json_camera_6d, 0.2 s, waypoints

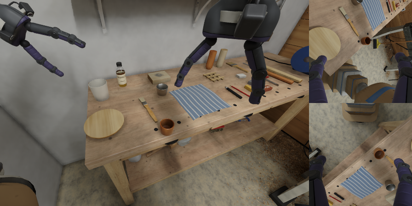R 122 -30 257, 0 77 64, -91 -26 31, 126, tips 0 -74 146, 0 74 147. L -246 -123 353, 65 43 63, 76 -38 -53, 126, tips 0 75 146, 0 -74 147. Camera 459, 0 -77 -64
{"right": {"position": [0.122, -0.030, 0.257], "rotation": [-0.406, 0.582, -0.705, -0.914, -0.260, 0.312], "gripper": 0.126, "thumb": [0.000, -0.074, 0.146], "index": [0.000, 0.074, 0.147]}, "left": {"position": [-0.246, -0.123, 0.353], "rotation": [-0.013, -0.821, 0.570, 0.758, -0.380, -0.530], "gripper": 0.126, "thumb": [0.000, 0.075, 0.146], "index": [0.000, -0.074, 0.147]}}

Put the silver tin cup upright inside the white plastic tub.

{"right": {"position": [0.122, -0.030, 0.257], "rotation": [-0.406, 0.582, -0.704, -0.914, -0.260, 0.312], "gripper": 0.126, "thumb": [0.000, -0.074, 0.146], "index": [0.000, 0.074, 0.147]}, "left": {"position": [-0.258, -0.130, 0.411], "rotation": [-0.127, -0.813, 0.568, 0.647, -0.502, -0.574], "gripper": 0.126, "thumb": [0.000, 0.075, 0.146], "index": [0.000, -0.074, 0.147]}}
